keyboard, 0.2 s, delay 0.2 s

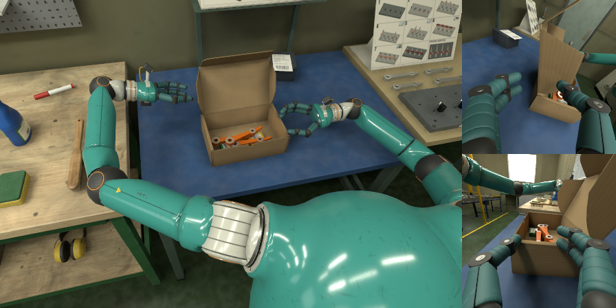R 201 661 668, -96 3 -26, -26 -15 95, 57, tips 0 -37 146, 12 36 147, -12 36 147. L -129 596 717, 92 28 28, 36 -32 -88, 56, tips 0 37 145, 12 -36 147, -12 -36 147. Base. Camera 1608, 2 78 63, 100 -3 0

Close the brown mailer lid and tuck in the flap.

L> d15 r2 s2 e2 l1
